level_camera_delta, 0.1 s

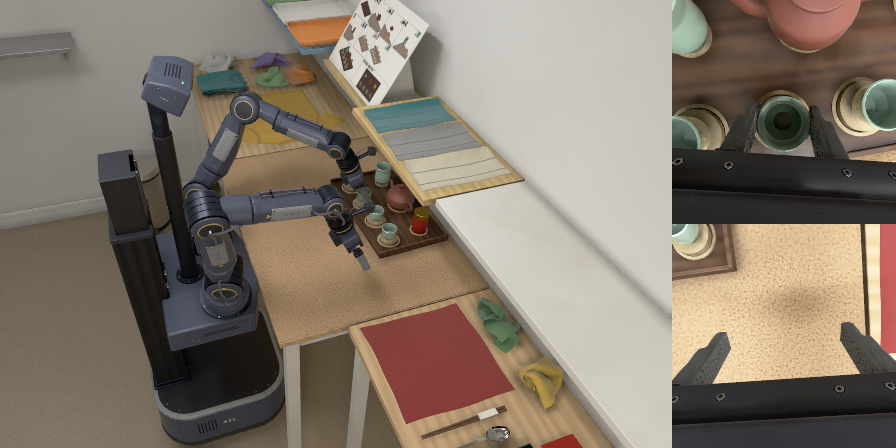R 97 1059 1111, 38 91 14, 34 0 -94, 110. L 140 1132 1482, 45 89 7, 14 0 -99, 48. Base. Camera 1993, 2 65 76, 100 -3 0

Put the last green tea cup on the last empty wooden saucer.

R500500500 L499500501500500500498
